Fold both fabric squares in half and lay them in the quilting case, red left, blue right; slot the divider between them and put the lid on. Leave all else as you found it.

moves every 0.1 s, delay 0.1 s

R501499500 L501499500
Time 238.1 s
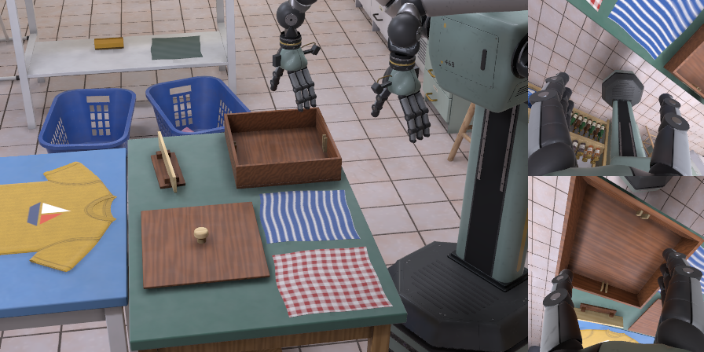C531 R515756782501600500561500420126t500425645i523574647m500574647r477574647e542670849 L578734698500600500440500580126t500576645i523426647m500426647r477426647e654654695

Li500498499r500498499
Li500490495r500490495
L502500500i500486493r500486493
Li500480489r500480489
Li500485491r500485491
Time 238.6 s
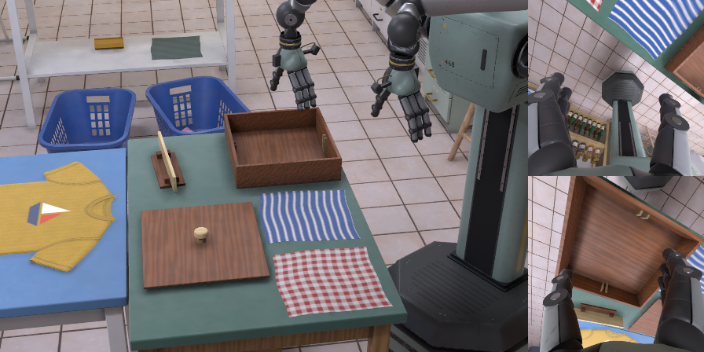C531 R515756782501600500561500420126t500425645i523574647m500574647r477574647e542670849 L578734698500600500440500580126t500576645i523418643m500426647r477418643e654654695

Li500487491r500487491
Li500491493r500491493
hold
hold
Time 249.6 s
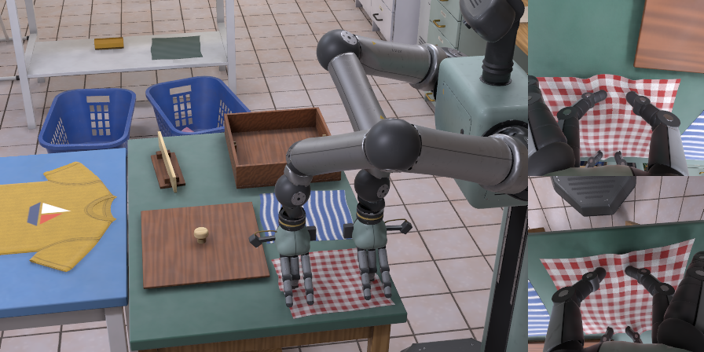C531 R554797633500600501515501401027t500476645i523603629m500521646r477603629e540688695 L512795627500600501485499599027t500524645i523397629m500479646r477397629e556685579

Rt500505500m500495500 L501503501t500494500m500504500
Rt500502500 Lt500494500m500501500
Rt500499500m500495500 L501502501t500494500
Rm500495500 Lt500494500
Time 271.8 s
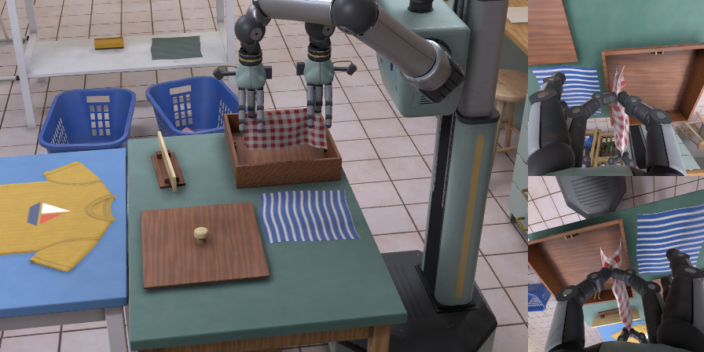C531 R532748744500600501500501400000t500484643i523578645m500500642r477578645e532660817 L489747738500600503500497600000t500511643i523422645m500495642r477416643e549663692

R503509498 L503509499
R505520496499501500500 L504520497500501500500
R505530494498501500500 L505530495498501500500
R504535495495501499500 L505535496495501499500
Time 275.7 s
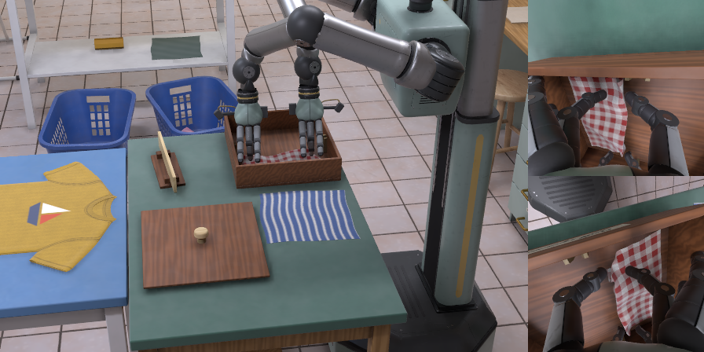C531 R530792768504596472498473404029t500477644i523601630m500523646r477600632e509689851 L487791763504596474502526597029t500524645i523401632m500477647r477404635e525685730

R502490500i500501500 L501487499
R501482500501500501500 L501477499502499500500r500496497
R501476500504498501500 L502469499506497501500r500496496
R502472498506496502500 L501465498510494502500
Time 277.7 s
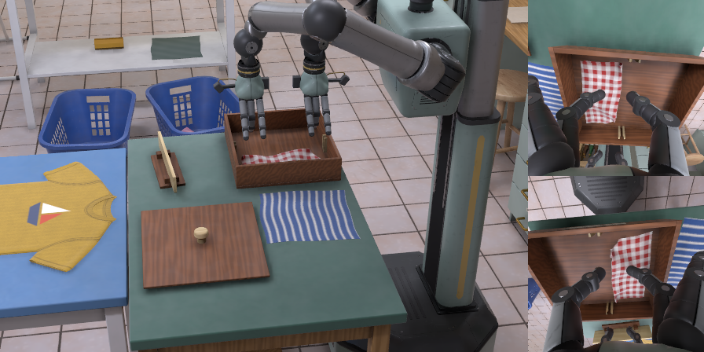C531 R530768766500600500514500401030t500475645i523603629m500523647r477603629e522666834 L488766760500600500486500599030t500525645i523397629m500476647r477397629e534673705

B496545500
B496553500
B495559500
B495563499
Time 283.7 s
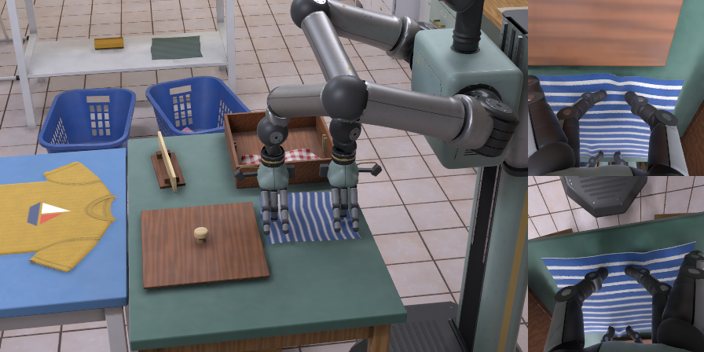C531 R545797698499600502507502400023t500480645i523598633m500521646r477602629e527685756 L502795695500600501493499600025t500521645i523398630m500479646r477397629e540690639

Rt500522489i500501500m500465483r500496503 Lt500494500
Rt500530483i500497502m500456472r500493506 L501503500t500494500
Rt500525486i500495504m500469479r500494505 Lt500494500
Rt500493504i500506495m500512508r500504496 L501499501500500500500t500494500
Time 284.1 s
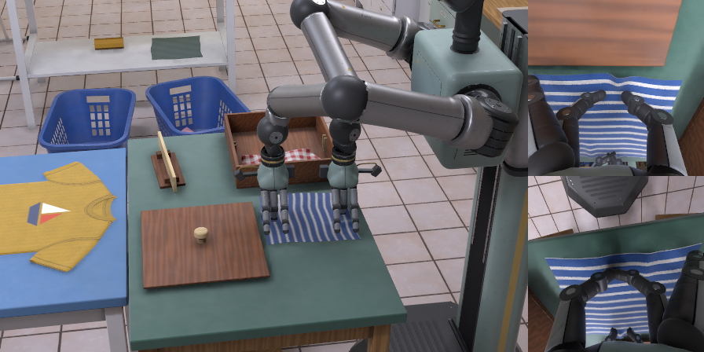C531 R545797698499600502507502400000t500491641i523597634m500502639r477599633e527686756 L502795695500600502493498600020t500516645i523398630m500478646r477397629e540690639

Rt500496504i500507494m500509508 Lt500494499
Rt500498503m500506506r500506495 Lt500494500
R501500501t500500502m500500502 L501500500t500494500
Rt500502501m500498501 Lt500495500
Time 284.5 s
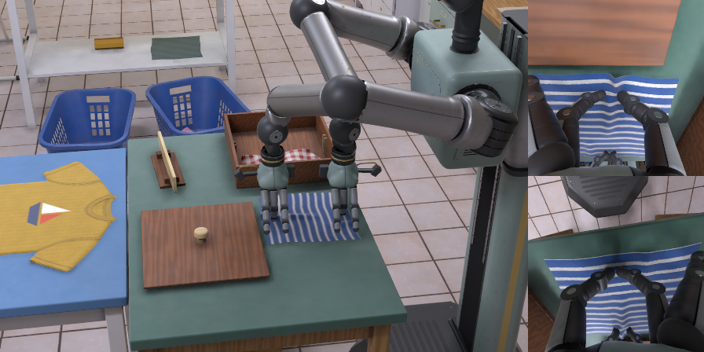C531 R545797698500600502507502400001t500489644i523601630m500508645r477602630e527685756 L502795695500600501493499600015t500510645i523398630m500477647r477397629e540690639

Rt500503501m500498501 Lt500494500
Rt500504501m500497501 Lt500497499m500505499
Rt500504500m500496500 Lt500485492i500503502m500525491r500504504
Rt500505500m500495500 Lt500475483i500506505m500541478r500506505
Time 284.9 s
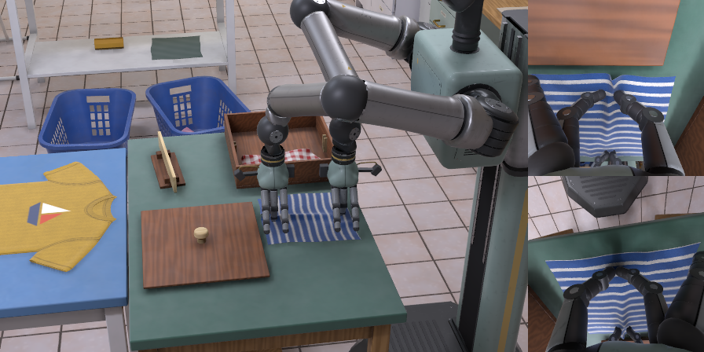C531 R545797698499600502507502400000t500491645i523602629m500507646r477603629e527685756 L502795695500600502493498600010t500505645i523398630m500478647r477397629e540690639

Rt500506500m500495500 Lt500472479i500506505m500542472r500506505
Rm500494500 Lt500472480i500506505m500540473r500506505
Rt500508496i500499501m500489495r500499501 Lt500475483i500506505m500535477r500506505
Rt500521488i500495504m500470481r500497503 Lt500476483i500507505m500536476r500507505
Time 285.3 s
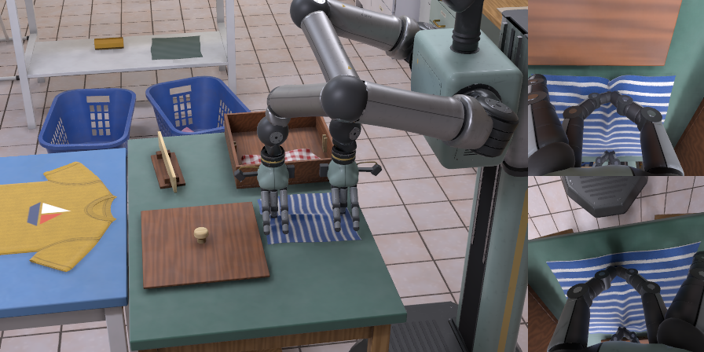C531 R545796698499600502507502400000t500493646i523602629m500505648r477603629e527685756 L502795695500600502493498600000t500499642i523404635m500490643r477403634e540690639

R501501501t500519489m500472483 L500497500t500479485i500504503m500534478r500504503
R501496502t500504495i500498502m500490492r500499501 L501492500t500495494i500497498m500520490r500497498
R501493501t500485499i500503498m500513498r500501499 L501490500t500516502i500492494m500499500r500492494
R501493499t500479500i500504497m500523500r500502498 L501492499t500523503i500490491m500489503r500490492
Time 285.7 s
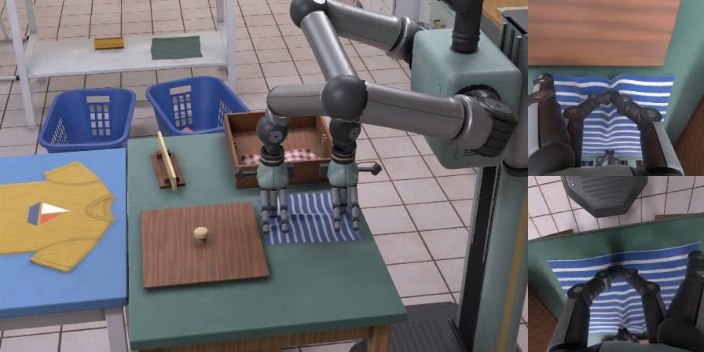C531 R545796698500600502507502400000t500493645i523599632m500505647r477600631e527685756 L502794695500600502493498600000t500500642i523408638m500489644r477408638e541690638

R502496498t500479501 L501496497t500521503i500492493m500488503
R502498498m500514501r500503498 L501499496i500493494
R501499498500499500500r500503497 L501500496500499500500r500498498
R501500497r500502498 L501499496i500496496
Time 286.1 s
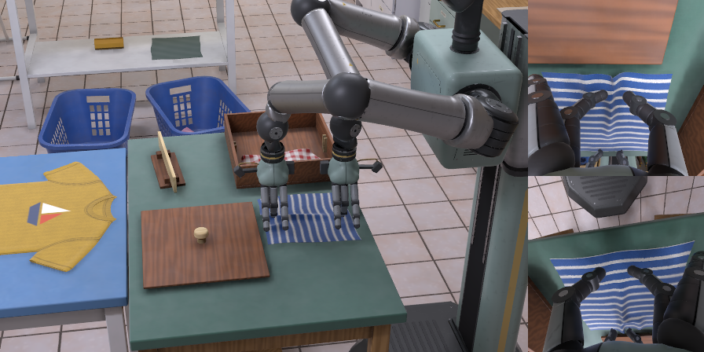C531 R546794697500600502507502400035t500474645i523602630m500526647r477601631e528684756 L502792694500600502493498600024t500521645i523401632m500479646r477399630e541688637

L502499496i500499499r500499499
R502499498 L501500496r500497498
L501500498
L501499499r500499498
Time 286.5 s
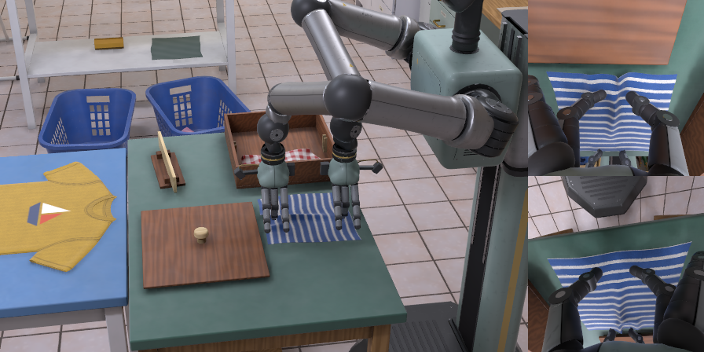C531 R546794696500600502508502400040t500470645i523602630m500528646r477603629e528684755 L502792692500600502492498600028t500524645i523397629m500478647r477399631e542688636

Lr500499499
hold
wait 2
L501500501
R501500501 L501500502
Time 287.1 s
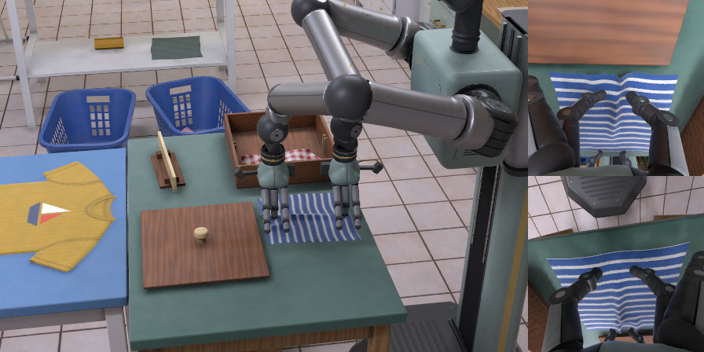C531 R546794696500600502508502400040t500470645i523602630m500528646r477603629e528684755 L502792691500600502492498600028t500524645i523397629m500478647r477397629e542688635

hold
hold
hold
R501501501 L501501500
R501505501 L501505500
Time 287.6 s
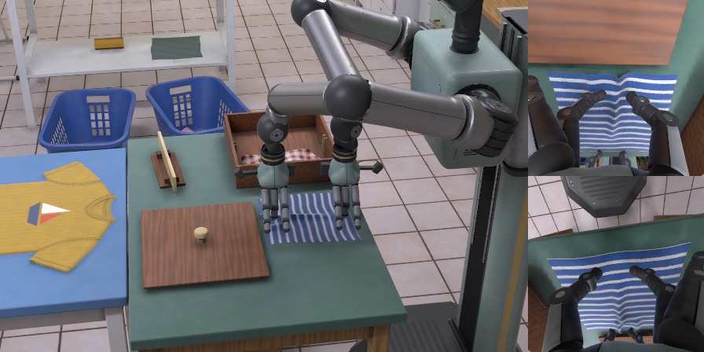C531 R546794696500600502508502400040t500470645i523602630m500528646r477603629e528684755 L502792692500600502492498600028t500524645i523397629m500478647r477397629e542688636

R501507501 L501508501
R501505500 L501506501
R501503500 L501503500
R501503500 L501502500
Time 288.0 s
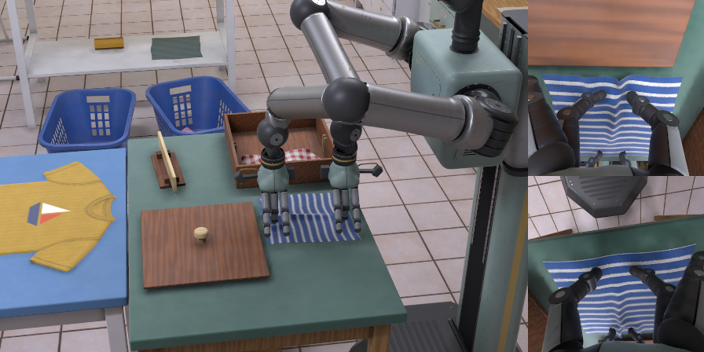C531 R546797696500600502508502400039t500470645i523602630m500527646r477603629e527685755 L502795692500600502492498600028t500524645i523397629m500478647r477397629e541690636

R501503501501500500500 L501503500
L501503501
hold
Rm500502502 Lm500499501
hold
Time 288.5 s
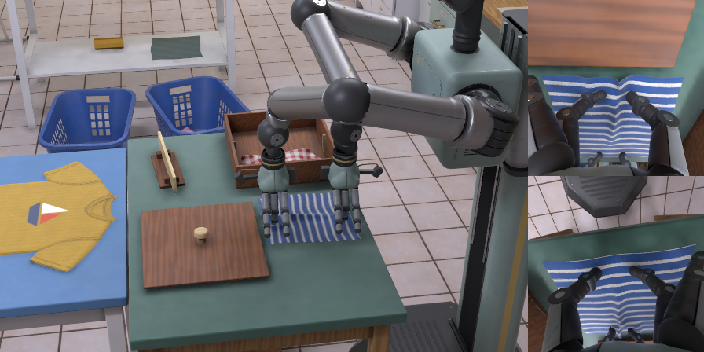C531 R546797696500600502508502400039t500470645i523602630m500527646r477603629e527686754 L502795692499600502492498600028t500524645i523397629m500478646r477397629e541690636

L501503500m500499501
hold
Rm500503502
Rt500501499
Lm500498501
R501502502500500500500m500504502 Lt500501500
Rt500499500
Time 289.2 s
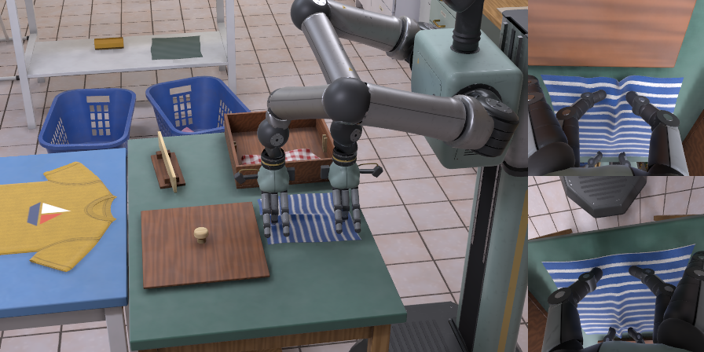C531 R546797696500600502508502400038t500471644i523602630m500527646r477603629e527686755 L502795692499600502492498600028t500524645i523397629m500478646r477397629e541690636

R501503501 Lm500498502
hold
Rm500504502 Lt500501500
hold
Rm500505502
Lm500497502
Rt500502501m500498501 Lt500497500m500502501
Rt500504500m500495500 Lt500495500m500504500
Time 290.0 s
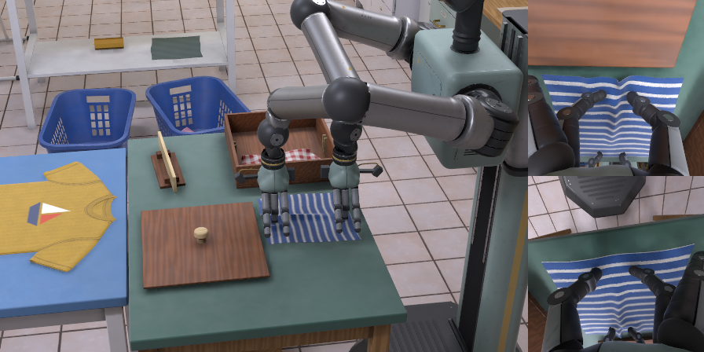C531 R546797696500600501508501400039t500470645i523602630m500527647r477603629e527686755 L502795692499600501492499600029t500525645i523397629m500478646r477397629e541690636

Lm500505500
R501502502t500505500m500495500 Lt500495500m500500501
Rt500505500 Lt500495500m500499500
Rm500501500 L501502501t500495500
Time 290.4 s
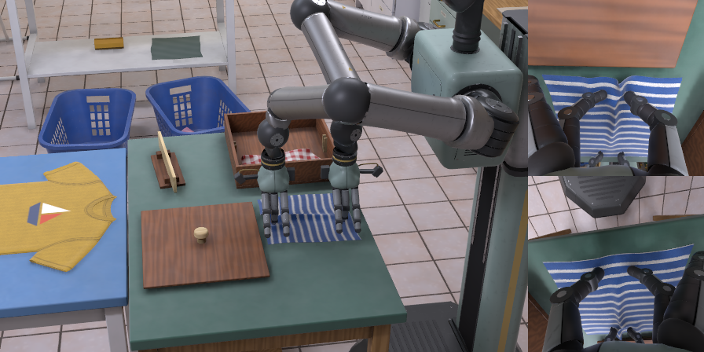C531 R546797696500600501508501400033t500474645i523602630m500524646r477603629e527686755 L502795691499600501492499600023t500520645i523397629m500479646r477397629e541690636

R500503502t500505500 Lt500495500
Rt500505500 L501503500t500494500
Rt500505500 Lt500494500m500500501
Rt500505500m500501500 Lt500499499m500501500
Rt500505499m500493499r500499501 Lt500488495i500502502m500518494r500503503
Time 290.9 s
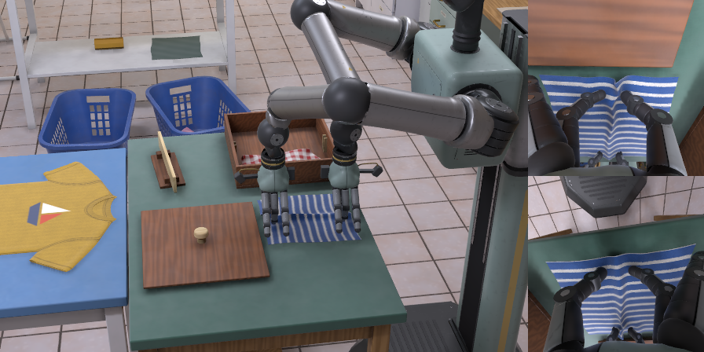C531 R546797696500600502508502400031t500478645i523602630m500526646r477603629e527686755 L502795692499600502492498600020t500515645i523397629m500477646r477397629e541690636

R501502500t500517493i500498502m500474491r500495504 Lt500477488i500505504m500535483r500506505
Rt500528486i500495504m500458479r500494505 Lt500470482i500506505m500543473r500506505
R501502500t500530483i500492507m500460475r500494505 Lt500474484i500506505m500533478r500506505
Rt500524487m500471482r500494505 L501501500i500506505r500506505
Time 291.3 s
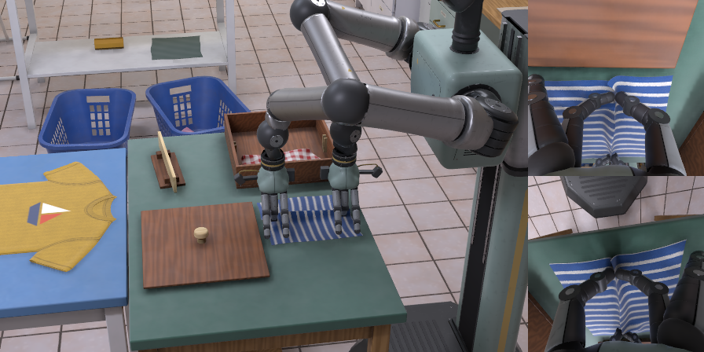C531 R546797696500600502508502400000t500490641i523599633m500506639r477598633e527686755 L502796692500600502492498600000t500508642i523402633m500491642r477402633e541691636

R501501501i500494505m500471483r500494505 Li500506505m500533479r500506505
R501502501i500494505r500493505 L501502500i500507505r500507505
R501502500t500524487m500470482r500493504 L501503500
R501503500m500469481r500495503
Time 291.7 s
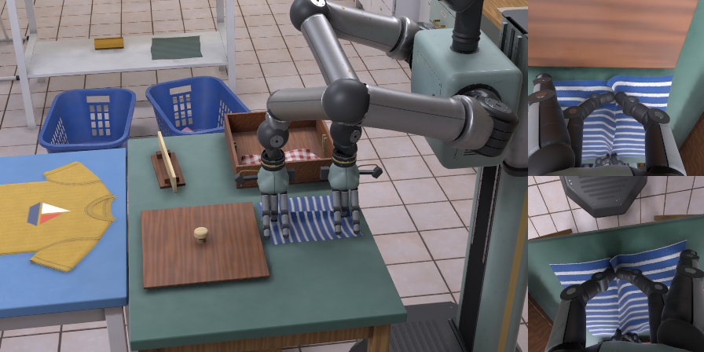C531 R546798696500600502508502400000t500491641i523591639m500507640r477591639e527686755 L502796692500600502492498600000t500507642i523409639m500491642r477410639e541691636

Rt500524486i500498501r500494503 L501503500i500502501r500502501
Ri500497502m500469480r500493504 Li500502501r500502501
Rt500525485i500497502 Li500503502r500503501
Ri500497502r500495503 Li500504502r500503502
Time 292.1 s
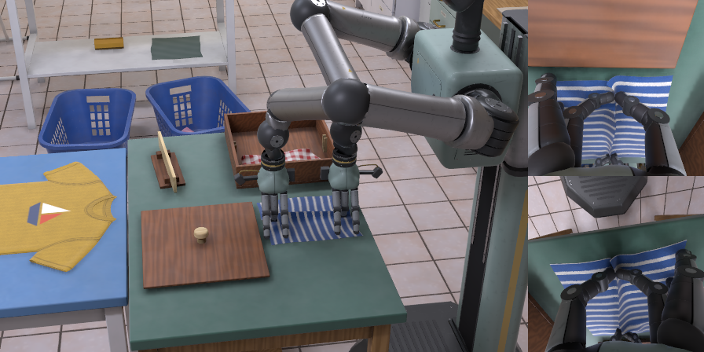C531 R546798696500600502508502400000t500491642i523587641m500507641r477583643e527686754 L502796692499600502492498600000t500507642i523413641m500491642r477413641e541691636

Ri500499500 Lr500504502
Rr500497501 Li500502501r500504502
R501499501i500499500r500498501 L501499500i500502501r500502501
R501491501i500497502r500497501 L501490500i500503501r500503501
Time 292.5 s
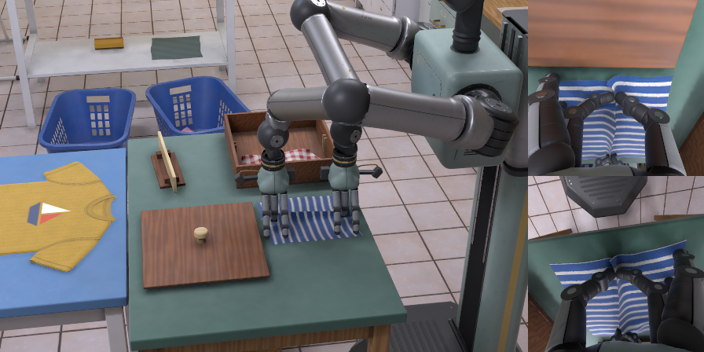C531 R546798696499600502508502400000t500491642i523585642m500507641r477582643e527686754 L502796692500600502492498600000t500507642i523416643m500491642r477417643e541691636

R501478501i500495502r500497501 L501478500i500502501
R502467501500499500500i500497502m500468480 L501466501i500502501r500503501
R501459501r500498501 L501459501500499500500i500503501r500503501
R501453501500499500500i500498501e512471514 L501453500i500502501
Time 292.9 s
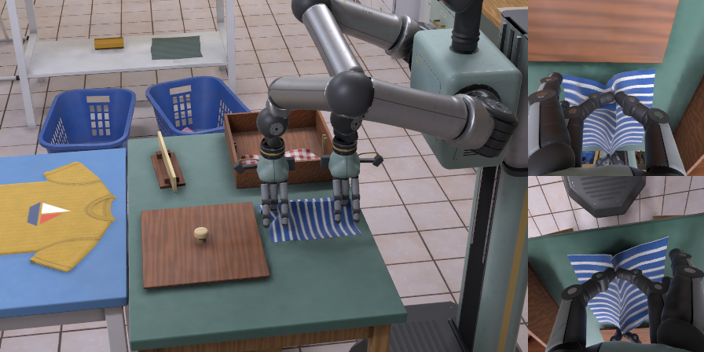C531 R546787697500600502509502400000t500491642i523581644m500507641r477579645e529681757 L502785692499600502491498600000t500507642i523419644m500491642r477420644e543686635

R500451502i500500499m500468479e515470515 L500451500i500502501
R501451502t500526485i500501499e515473514 L500450500500499500500
R501452501500499500500i500499500e515476513 L501451500
R500453501i500497501e516477511 L500452500i500501500e516472509
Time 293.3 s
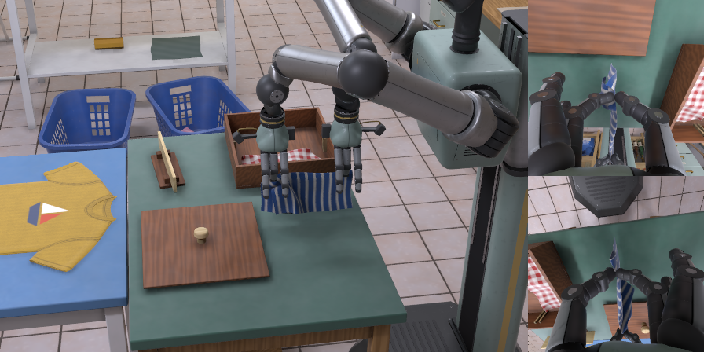C531 R546765697500600501510501400000t500491642i523581644m500507641r477578645e535669764 L502764691499600502490498599000t500507642i523421645m500491642r477422645e549675634

R501459501t500526484m500467478 L501459500500499499500e517471512
R501470501501499500500 L501470500
R501481501 L500481500
R500493500 L500493500
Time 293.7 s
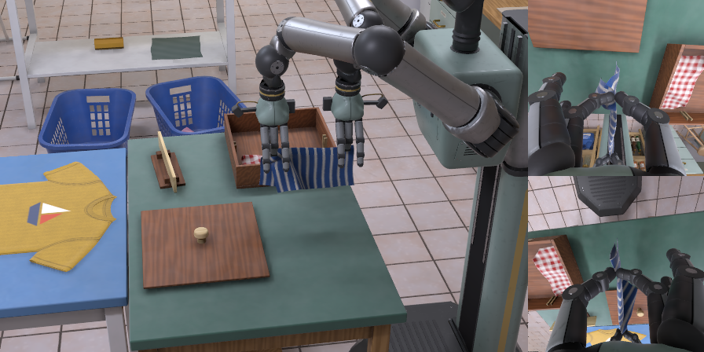C531 R546749697499600501512502401000t500492643i523578645m500507642r477578645e541660769 L502748691500600502489498599000t500507642i523422645m500491642r477422645e556664637

hold
hold
hold
hold
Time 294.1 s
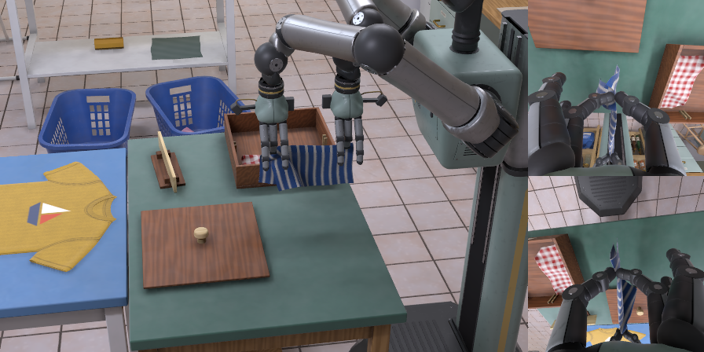C531 R545749697500600502511502401000t500492643i523578645m500507642r477578645e542659769 L502747691500600502489498599000t500507642i523422645m500491642r477422645e556663638

hold
hold
hold
hold
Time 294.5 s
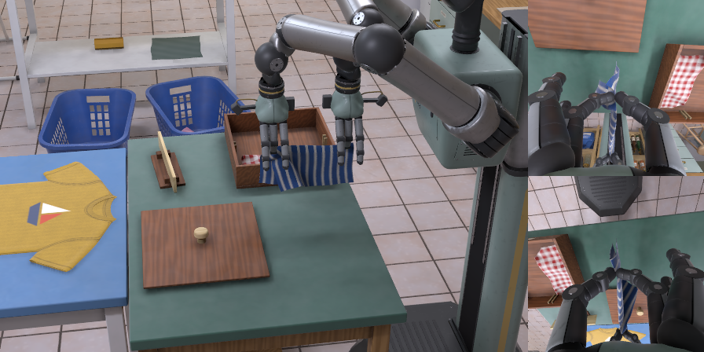C531 R545749697499600502512502401000t500492643i523578645m500507642r477578645e542659769 L502747691500600502489498599000t500507642i523422645m500491642r477422645e556663638

B500499500
B500493500
B501485500
B501475500
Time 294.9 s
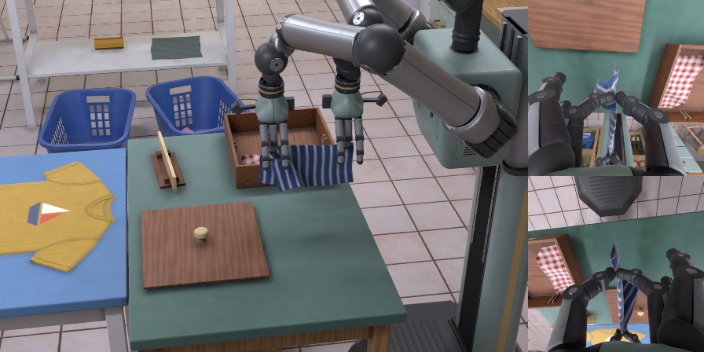C531 R545749698499600502512502401000t500492643i523578645m500507642r477578645e542659770 L502747692500600503489497599000t500507642i523422645m500491642r477422645e556663639

B502467500
B502458500
B502451500
L501499501 B502446500
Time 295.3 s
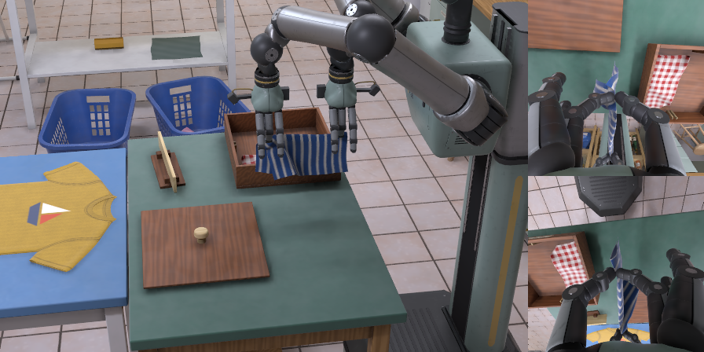C531 R542749714499600502511502401000t500492643i523578645m500507642r477578645e539659784 L499747708500600502489498599000t500507642i523422645m500491642r477422645e553663653

B503442500
B503437500
B503434500
B503432499
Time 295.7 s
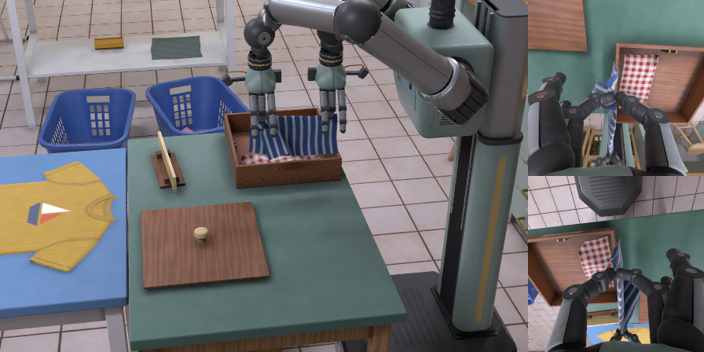C531 R538749740499600502511502401000t500492643i523578645m500507642r477578645e535659808 L494747735500600502489498599000t500507642i523422645m500491642r477422645e549663678

B504432500
B504432500
B503433500
B502437500
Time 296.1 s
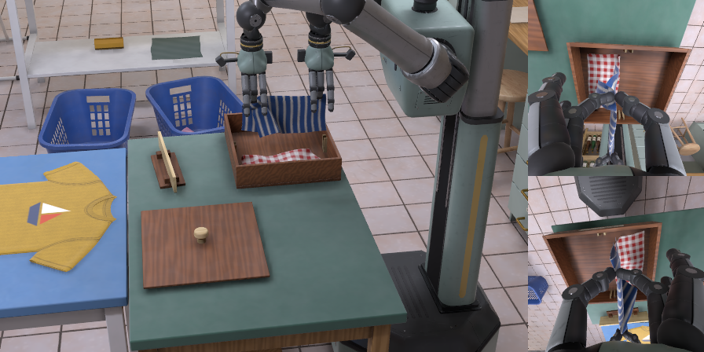C531 R532749771499600502511502401000t500492643i523578645m500507642r477578645e529659839 L489747765500600502489498599000t500507642i523422645m500491642r477422645e544663708

B503441500
B503446500
B502452499
B502461500
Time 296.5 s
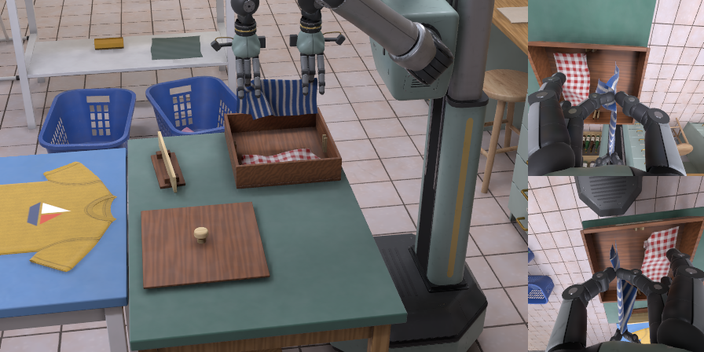C531 R528749796499600502511502401000t500492643i523578645m500507642r477578645e525659865 L485747790500600502489498599000t500507642i523422645m500491642r477422645e539663734

B502468500
B501476500
B500485500
B500493500
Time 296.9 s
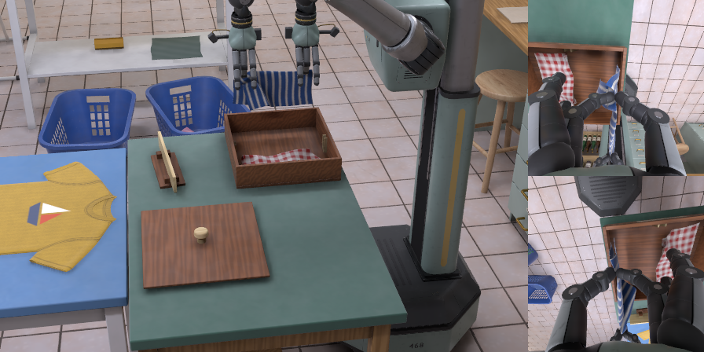C531 R526749809500600502511502401000t500492643i523578645m500507642r477578645e523659879 L482747803500600502489498599000t500507642i523422645m500491642r477422645e537663749

hold
hold
hold
hold
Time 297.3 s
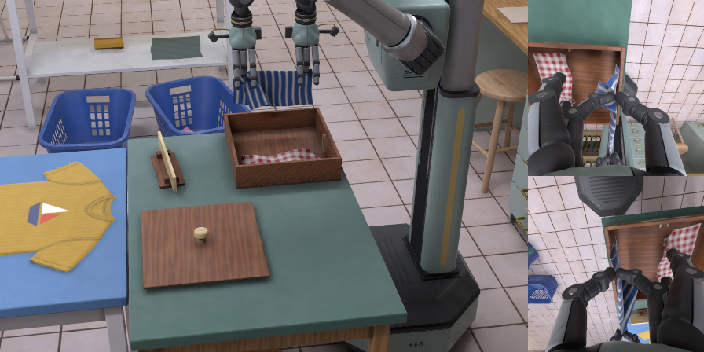C531 R526749809499600502511502401000t500492643i523578645m500507642r477578645e522659881 L482747803500600502489498599000t500507642i523422645m500491642r477422645e536663750

hold
hold
hold
hold
